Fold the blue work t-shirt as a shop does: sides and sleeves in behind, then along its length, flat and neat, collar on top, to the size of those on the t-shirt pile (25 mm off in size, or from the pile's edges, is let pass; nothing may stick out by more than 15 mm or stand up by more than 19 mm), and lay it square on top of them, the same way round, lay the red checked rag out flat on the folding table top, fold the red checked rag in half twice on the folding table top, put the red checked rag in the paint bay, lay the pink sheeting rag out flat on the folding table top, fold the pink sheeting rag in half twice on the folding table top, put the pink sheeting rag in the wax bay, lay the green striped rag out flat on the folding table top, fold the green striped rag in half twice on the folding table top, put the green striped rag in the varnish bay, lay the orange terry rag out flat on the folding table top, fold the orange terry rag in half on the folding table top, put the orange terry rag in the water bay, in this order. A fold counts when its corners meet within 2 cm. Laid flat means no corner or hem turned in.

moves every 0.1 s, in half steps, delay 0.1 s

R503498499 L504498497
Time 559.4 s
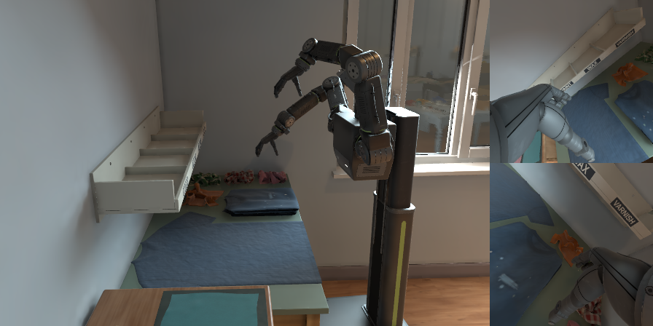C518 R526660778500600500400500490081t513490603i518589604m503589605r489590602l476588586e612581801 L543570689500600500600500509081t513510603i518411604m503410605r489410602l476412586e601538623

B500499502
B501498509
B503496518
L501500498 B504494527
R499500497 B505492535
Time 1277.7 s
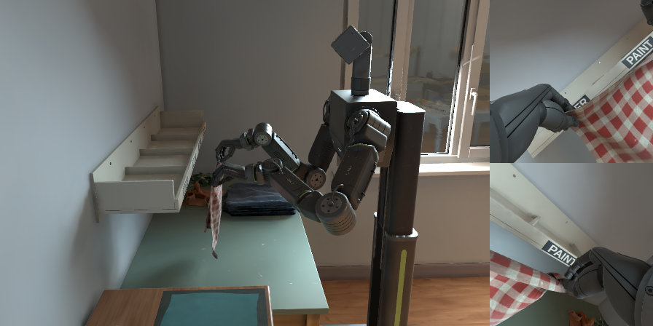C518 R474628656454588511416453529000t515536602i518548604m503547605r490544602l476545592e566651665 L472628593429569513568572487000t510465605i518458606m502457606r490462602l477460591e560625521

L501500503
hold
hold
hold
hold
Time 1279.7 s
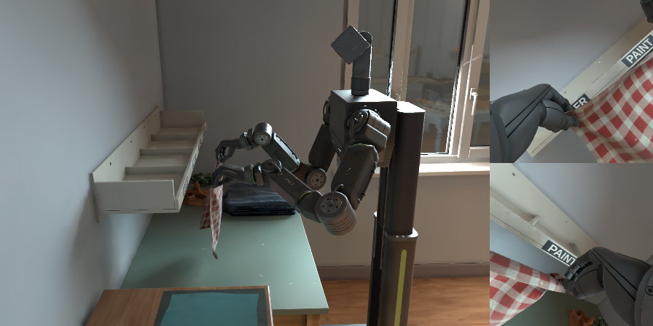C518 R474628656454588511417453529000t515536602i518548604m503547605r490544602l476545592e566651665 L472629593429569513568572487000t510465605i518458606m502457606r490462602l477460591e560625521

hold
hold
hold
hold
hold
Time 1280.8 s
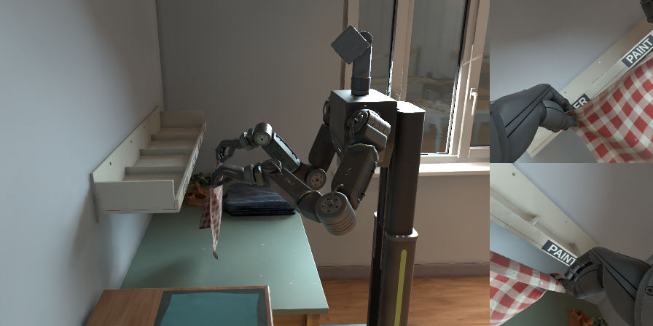C518 R474628657454588511417453529000t515536602i518548604m503547605r490544602l476545592e565651666 L472629593429569513568572487000t510465605i518458606m502457606r490462602l477460591e559626521

R484512530504488506500e498506561 L484506530
R478516538505484509500 L480510537501498498500
R474520545507480510500 L476514542
R472526546506478511500e510504587 L476522542
R473532545506478511500e510498602 L475528539
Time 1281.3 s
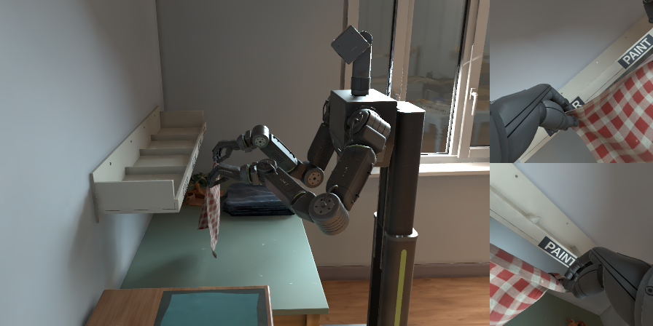C518 R468631664448585509417447517000t515536602i518548604m503547605r490544602l476545592e566652680 L467631600430570513569571488000t510465605i518458606m502457606r490462602l477460591e555629529

R478540538505480509500e513494601 L480536533
R484548530504484506500e518494579 L485542524
R491556514503490504500 L493550510
R500558500502494501500 L502552496e513514506
R507558486501498498500 L507554486e520512496
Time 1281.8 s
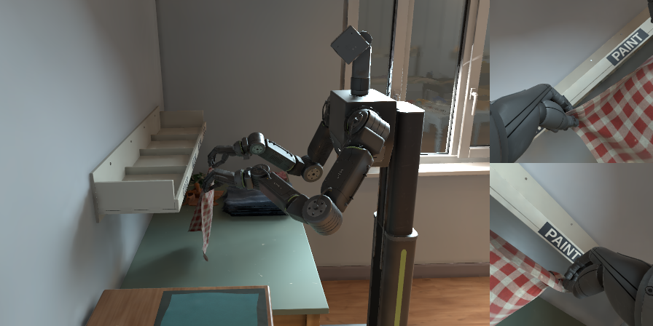C518 R464641669444582505418443507000t515536602i518548604m503547605r490544602l476545592e569652694 L464641605430570513569571488000t510465605i518458606m502457606r490462602l477460591e554634534

R513556477500500496500e519506498 L510554478
R515552472 L514554474
R520550472500500496500 L518550471
R523546469 L524546467
R528540464500500496500e519508491 L529540463
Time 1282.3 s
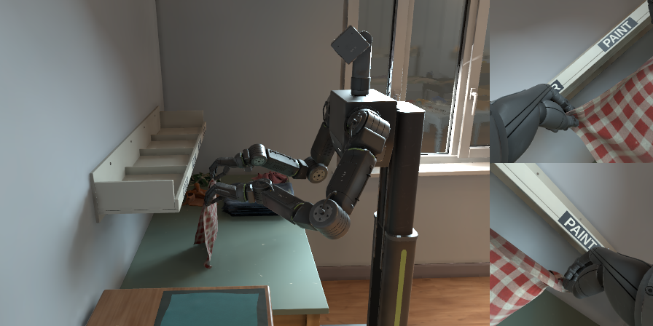C518 R467652664446584505416446507000t515536602i518548604m503547605r490544602l476545592e574654692 L466651599430570513569572488000t510465605i518458606m502457606r490462602l477460591e561636532

R532536460e515504500 L535536459499500497500
R536532460500500496500 L536534460
R538530460 L540532461498500495500
R541530464e523506498 L542530467
R543530469499500497500e520504509 L545530470
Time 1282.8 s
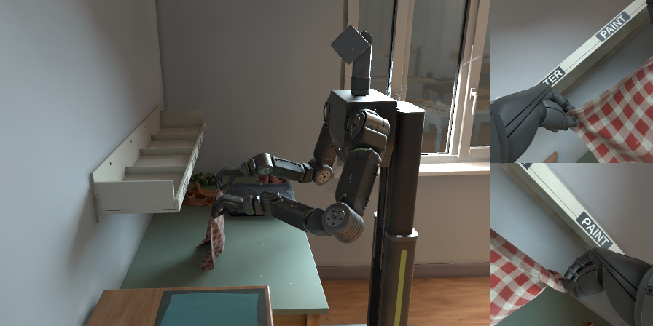C518 R474659656448585505415448507000t515536602i518548604m503547605r490544602l476545592e579655690 L473658592431571512570570488000t510465605i518458606m502457606r490462602l477460591e569635525

R547532475e525504514 L544532476499500497500
R547534480498500495500 L547536480500500496500
R548536483 L548536483
R548538483498498495500 L550536483e532496484
R550538483500498496500 L549534485499500497500e531496486
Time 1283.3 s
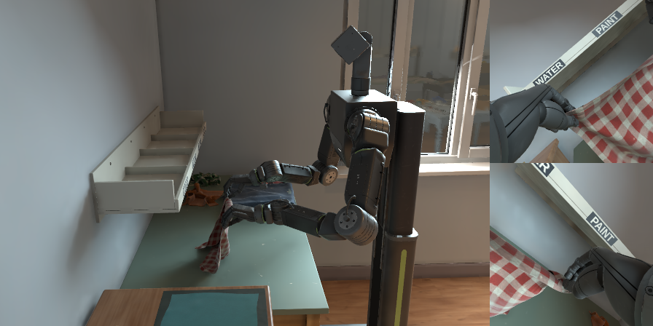C518 R483666651450586505414450508000t515536602i518548604m503547605r490544602l476545592e586656691 L482665587433573512572568488000t510465605i518458606m502457606r490462602l477460591e577635522

R548538487500500496500 L549534485e530496488
R548536492500500496500 L549534490499500497500
R545532494 L547532493499500497500
R541528497499500497500 L544528496
R531520499499500497500 L534522498
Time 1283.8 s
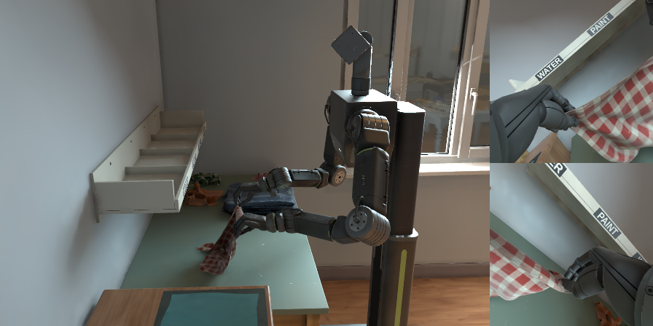C518 R492674649452588504413452508000t515536602i518548604m503547605r490544602l476545592e594657691 L492672585434574512573567487000t510465605i518458606m502457606r490462602l477460591e584635519

R522514499 L524516500
R513508500 L515510500
L508504502
hold
hold
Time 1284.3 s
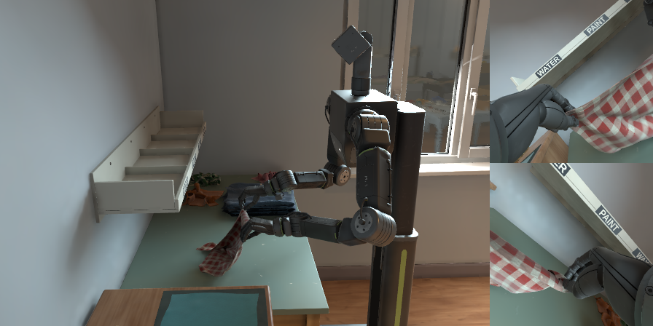C518 R496676648453588504412453508000t515536602i518548604m503547605r490544602l476545592e597657691 L496675584434574512573567487000t510465605i518458606m502457606r490462602l477460591e586635519

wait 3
R507502503 L505502503
R512508503 L510508502499500497500
R521516507501500498500 L517516506
R528522511 L524524509
R536530512 L533530511499500497500
R540534514499500497500 L540534514
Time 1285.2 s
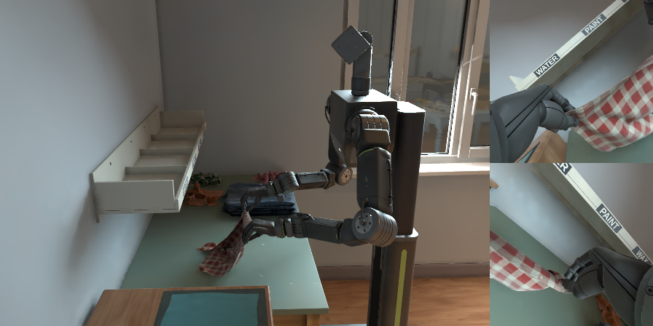C518 R500680650454589504412454507000t515536602i518548604m503547605r490544602l476545592e601656692 L499679586435575512574566487000t510465605i518458606m502457606r490462602l477460591e588637520

R544536514 L544536514499500497500
R544536514500500496500 L546536515499500497500
R547534513e536490517 L547536513497500496500e518508508
R549536514500500496500 L547536513498500495500e516508508
R550534512500500496500 L549534514e518508508
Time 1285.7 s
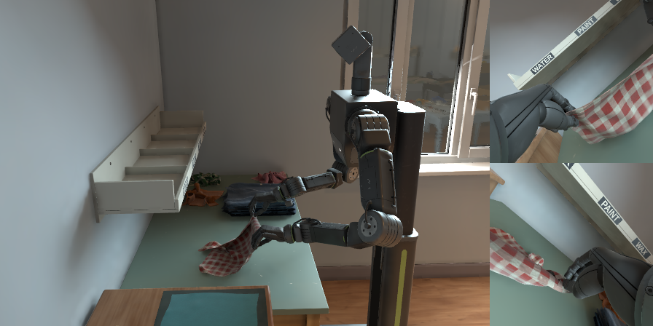C518 R509687652456590504410456507000t515536602i518548604m503547605r490544602l476545592e609654696 L508687588437577511576564486000t510465605i518458606m502457606r490462602l477460591e592639523

R550534512500500496500 L549534514500498496500e520508509
R551534513500500496500 L550532512500500496500
R551534513500500496500 L548532511
R551534513500500496500 L550534510498500495500
R551534513500500496500 L552534511
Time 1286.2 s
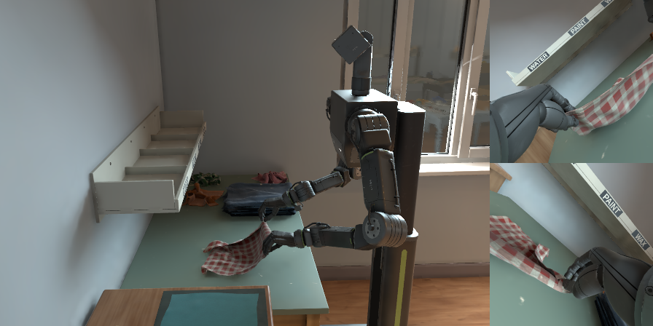C518 R518694654459591504409459508000t515536602i518548604m503547605r490544602l476545592e617652698 L517693591439578511577562487000t510465605i518458606m502457607r490462602l477460591e596640524

R552534511500500496500 L552534511498500495500
R552534511500500496500 L550532512
R552532511500500496500 L550530510498500495500
R552532511501500494500 L552528511498500495500
R553530509499500493500e528484511 L553528509499500493500
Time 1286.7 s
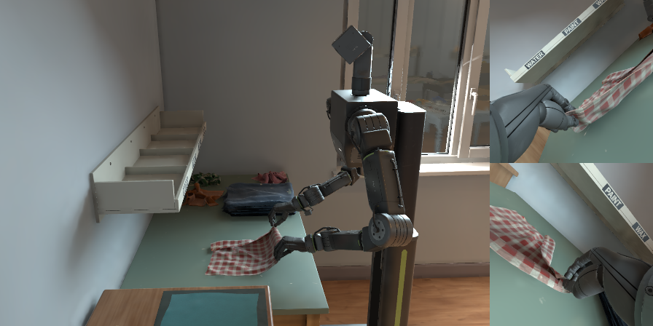C518 R529701657462592504408461507000t515536602i518548604m503547605r490544602l476545592e624648699 L527700593442581510579559486000t510465605i518458606m502457607r490462602l477460591e601642527

R551528508e526484510 L555528510
R553528509498500495500e528484511 L556526508501500494500
R555526510501500494500e530482507 L556524508498500495500
R551522508501500494500e527482508 L550522506498500495500
R543516507 L544518505498500495500
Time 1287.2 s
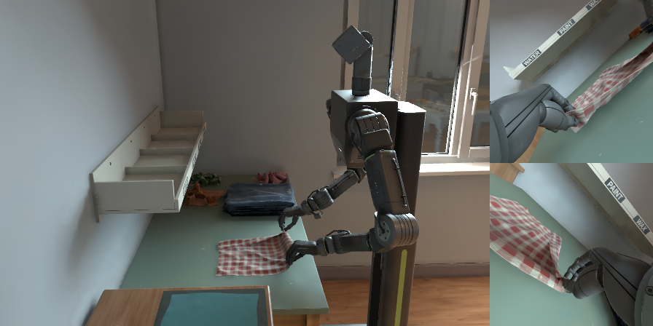C518 R541707659466594503406466508000t515536602i518548604m503547605r490544602l476545592e630645701 L540706595445583509582556486000t510465605i518458606m502457607r490462602l477460591e606642528

R533512504500500496500 L533512504
R525510503 L525508503
hold
hold
R502500501
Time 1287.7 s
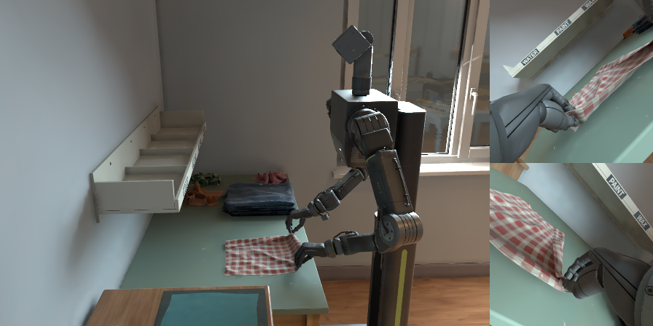C518 R546709659468595503406468508000t515536602i518548604m503547605r490544602l476545592e633643702 L545708595446584509583554486000t510465605i518458606m502457607r490462602l477460591e608642529

hold
hold
hold
hold
R497500501 L498500499
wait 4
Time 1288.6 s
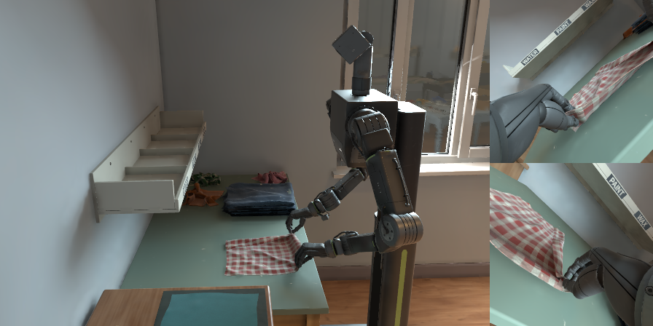C518 R546709660468595503406468508000t515536602i518548604m503547605r490544602l476545592e633643702 L544708595446584509583554486000t510465605i518458606m502456607r490461602l477460591e608642529

R503500499t499506498i499496499m500499499r500501501l500501500 L500498500t504486495i499509496m502505497r500498500l499498501
R503498499t499497500i500502500m500504500r499507501l499506500 L503496499t503498498i500499499m501497498r499491501l498493501
R507496499t498488502i500508501m500510501r500509500l500512500 L507496499t503511499i499488500m501491498r499483500l498485501
R510494498t498485502i500510501m500511501r500513500 L510496498t502516500i499485501m500487499r499482500l500479500
R514494498t499487502i500509501l500507500 L514496498t502517500i499485500m500487500r501488500l501486499
R517496497i500504500l501506500 L516496499t500509500i499492499m500492500r501494500l502494499
R519496498t500497500 L519496498t500503500i500498499m500497500l501498499
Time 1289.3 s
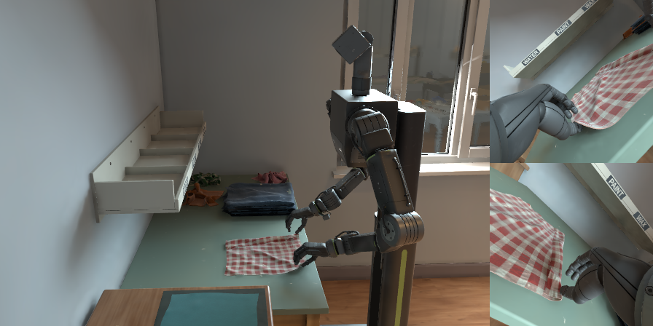C518 R548708659468595503406468508025t513521605i518558605m503558606r490558603l476558592e634642702 L547707595446584509583554485026t513480604i518441605m503441605r489442603l476440592e609642528

R519496498 L521496499
R519494498 L520496496l500499500
R518492500 L519494498
R516492499 L516494499
R513492500 L513492500501500498500
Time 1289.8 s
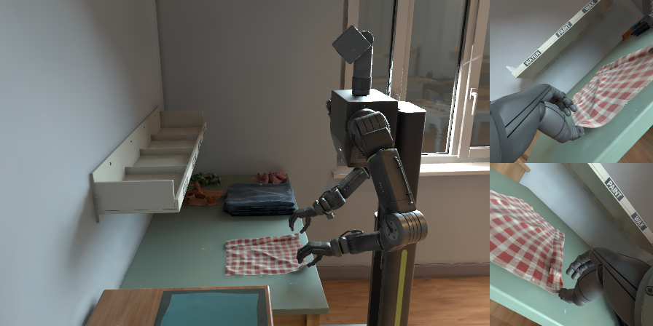C518 R552707659468595503406468508026t513520604i518558605m503559606r490559603l477561592e637640702 L550706594446584509583554485027t513480605i518442605m503441605r490441603l477439591e611640527

R509494500 L509492500
R506494501 L505494498
L503496499
hold
hold
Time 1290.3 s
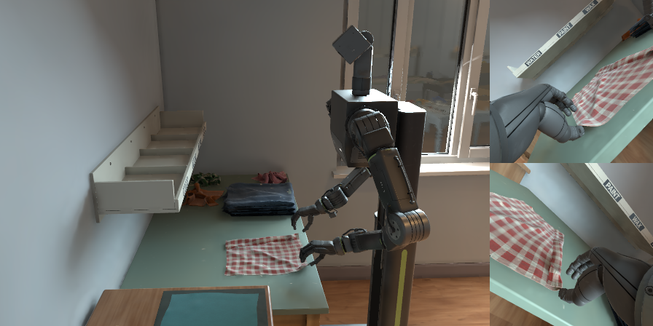C518 R553706659468595503406468508026t513520604i518558605m503559606r490559603l477561592e638639703 L552705594447584509583554486027t513480605i518442605m503441605r490441603l477439592e611639526

R500500500
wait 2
R501496503t500495500i500506500m500505500r500506500l500505500 L506500496t500502500i500498500m500498500r500498500l500498500
R504490506t500489500i500511500m500511500r500510500l500510500 L511500490
R506476511t500484500i500516500m500515500r500514500l500515499 L519496482m500499500
R504466515500496500500t500482500i500517500m500517500r500517500l500516497 L521490479
R497458516502486496500 L517476483
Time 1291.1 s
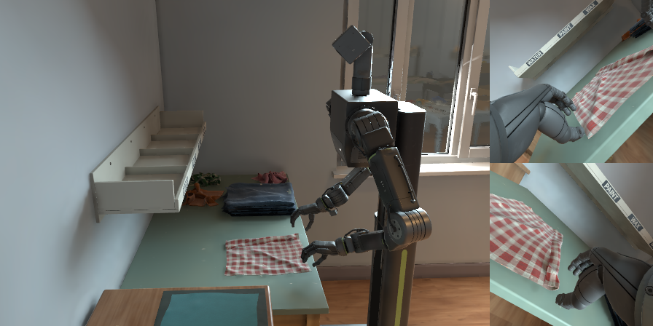C518 R554702660468595503406468507056t513505605i518574605m503574606r490573603l477576591e639637705 L554704592447584509583554486030t512482605i518440605m503439605r490439603l477437592e612638524

R489456515505474494500r500508499l500505498 L504462491498502499500
R482460511506464492500 L496456500499502497500
R479466508508460493500e445484585 L492456503499502497500
R480474506508460493500e434486584 L489458504499502497500
R478478505508460493500e428486579 L488462503499502497500
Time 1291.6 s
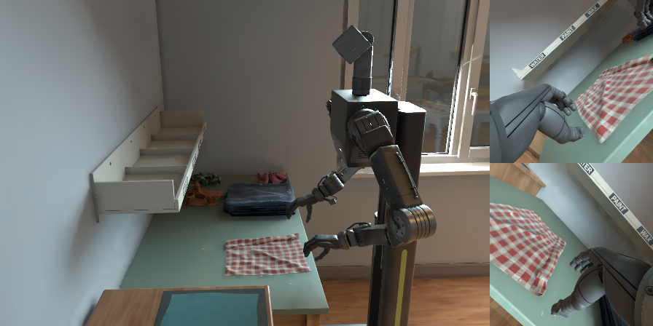C518 R551695662472596501405472484070t513498604i518580605m503580606r490581602l477581589e632634719 L555696591449585509584552484030t512482605i518440605m503439605r490439603l477437592e613634520

R476482504507460490500 L485466504499504497500
R472484503507460490500 L482472505
R469488501507460490500 L479480508499502497500
R465492499506460492500 L475488511500502496500e482504500
R461494497506460492500 L469492519e480512506
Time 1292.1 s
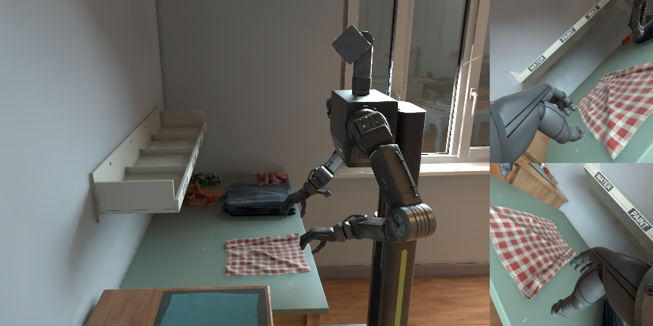C518 R545692662479598499413481454070t513498604i518580605m503580606r490581602l477581589e615631733 L550691593451587509585550482030t512482605i518440605m503440605r490439603l477437592e611633518

R458496496507460490500 L462494524499502497500
R452496493509460491500 L454494532499502497500
R447496491509460491500 L446494536499502497500
R443496489506460492500 L440494543499504497500
R440496487506460492500 L439494546499504497500
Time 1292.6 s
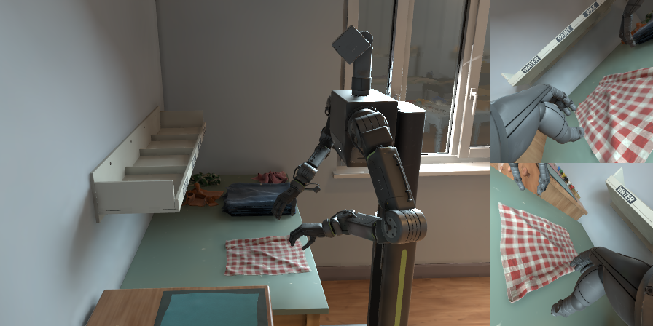C518 R535691660485599499429489430070t513498604i518580605m503580606r490581602l477581589e595628739 L540690600453588510586548481030t512482605i518440605m503440605r490439603l477437592e606638523

R440496487507460490500 L439494546
R438496486507460490500 L438496544500502496500
R437498484507460490500 L439498542
R438498482506460492500 L437498541500502496500e450526536
R440500481506460492500 L437502537e448524535
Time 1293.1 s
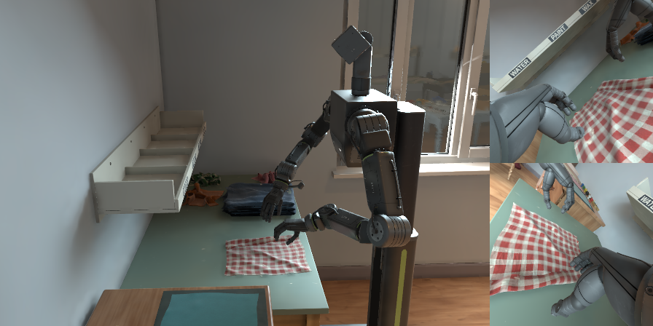C518 R523691658491600501449497414070t513498604i518580605m503580606r490581602l477581589e575625738 L528690608455589510586546479030t512482605i518440605m503440605r490439603l477437592e598645531

R441502479506460492500 L436506532501504498500
R441508479507460490500 L437514530499504497500
R440512481507460490500 L438520529
R442516482509460491500 L438528529500502496500
R444518483508460493500 L438532529
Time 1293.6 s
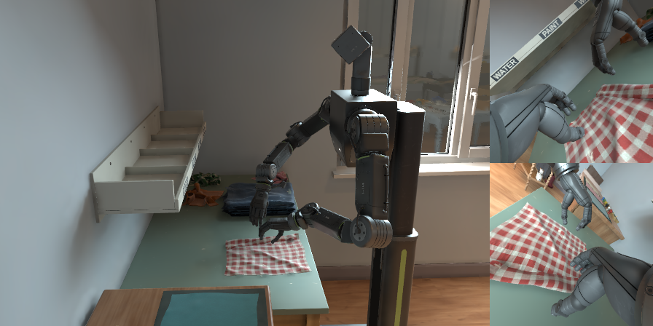C518 R510694654498600506479505402070t513498604i518580605m503580606r490581602l477581589e557623730 L513694615458590510587543477030t512482605i518440605m503440605r490439603l477437592e588649539

R449516483505464494500 L442532526
R455512483505468494500 L448526522501502498500
R467508487504474495500 L459520516
R478506490504482497500 L473514511
R489502495 L486508507
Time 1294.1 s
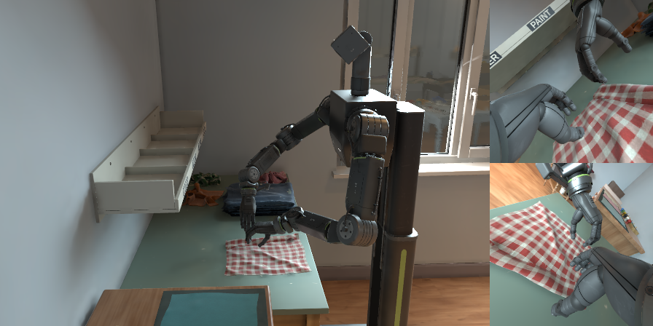C518 R502697651500600508498508400070t513498604i518580605m503580606r490581602l477581589e547624721 L504699619459591511587543477030t512482605i518440605m503440605r490439603l477437592e581651546

R495500496500496500500
R500498500500498500500
hold
hold
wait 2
R503500499
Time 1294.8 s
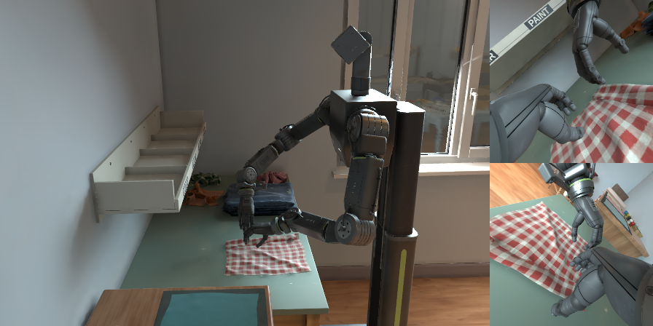C518 R501697651500600509500509400070t513498604i518580605m503580606r490581602l477581589e547624720 L503699619459590511587543477030t512482605i518440605m503440605r490439603l477437592e580652546

L503498499
R504500497
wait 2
R503498499
L503498499
hold
R503500499 L503502499
R504504497 L503506499e492498498
R504512495 L503512499e493498501
R506520492 L503518499498500499500e494500504
